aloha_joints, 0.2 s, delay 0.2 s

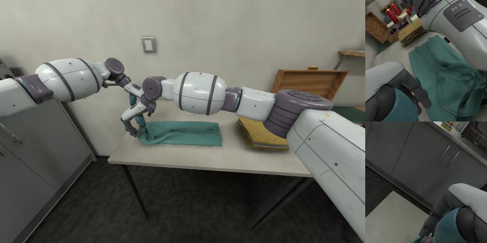R joints 124 13 -87 88 99 -57 -20, 702 244 59, 0 0 -100, -2 100 0, 0, tips 20 53 151, 27 70 155, 5 65 153. L joints 129 47 -90 73 125 -75 -67, 846 252 90, 1 -1 -100, -1 100 -1, 37, tips 21 -29 153, 31 -87 155, 5 -86 154. Torso joints 278. Base. Head 3 35. Camera 266 5 444, 82 4 -58, 5 -100 0
[2.243, 0.813, -1.579, 1.278, 2.181, -1.307, -1.173, 0.31, 0.021, -0.029, 0.153, 0.031, -0.087, 0.155, 0.005, -0.086, 0.154, 2.158, 0.232, -1.517, 1.536, 1.725, -0.996, -0.344, 0.00, 0.020, 0.053, 0.151, 0.027, 0.070, 0.155, 0.005, 0.065, 0.153, 0.278, 0.000, 0.000, 0.000, 0.052, 0.613]

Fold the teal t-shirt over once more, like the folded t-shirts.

[2.220, 0.823, -1.570, 1.267, 2.181, -1.319, -1.217, 0.30, 0.022, -0.030, 0.153, 0.029, -0.086, 0.155, 0.005, -0.085, 0.154, 2.137, 0.206, -1.531, 1.517, 1.700, -0.974, -0.341, 0.00, 0.025, 0.078, 0.140, 0.029, 0.048, 0.146, 0.006, 0.058, 0.149, 0.278, 0.000, 0.000, 0.000, 0.052, 0.613]
